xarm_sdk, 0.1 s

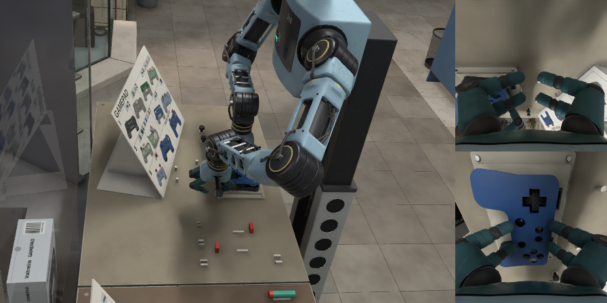R 194 1 42, 0 0 -100, 100 1 0, 47, tips 19 -31 115, 19 32 115, -19 32 115, -19 -32 115. L 283 116 52, 0 -35 -94, 100 -1 1, 16, tips 19 16 109, 19 -16 109, -19 -16 109, -19 16 109. Base. Camera 520 1326 1069, -18 -79 -58, -98 13 12
right.set_servo_cartesian([194.1, 0.9, 42.3, 180.0, 0.0, 90.7])
right.set_gripper_position(358)
right.move_thumb(18.6, -31.4, 115.0)
right.move_index(18.6, 31.8, 115.4)
right.move_middle(-18.6, 31.6, 115.2)
right.move_ring(-18.6, -31.6, 115.3)
left.set_servo_cartesian([282.7, 116.3, 51.9, 179.6, 20.3, 89.5])
left.set_gripper_position(122)
left.move_thumb(18.6, 16.3, 109.2)
left.move_index(18.6, -15.9, 108.9)
left.move_middle(-18.6, -15.7, 109.0)
left.move_ring(-18.6, 15.7, 108.9)
base.move(0.0, 0.0, 0.0)

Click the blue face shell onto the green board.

right.set_servo_cartesian([194.4, 1.9, 40.3, 180.0, 0.0, 90.6])
right.set_gripper_position(244)
right.move_thumb(18.6, -19.5, 110.1)
right.move_index(18.6, 14.9, 108.4)
right.move_middle(-18.6, 14.6, 108.2)
right.move_ring(-18.6, -14.8, 108.4)
left.set_servo_cartesian([282.7, 116.1, 51.9, 179.6, 20.2, 89.5])
left.move_thumb(18.6, 16.4, 109.3)
left.move_index(18.6, -15.8, 109.0)
left.move_middle(-18.6, -15.3, 108.2)
left.move_ring(-18.6, 15.9, 109.0)
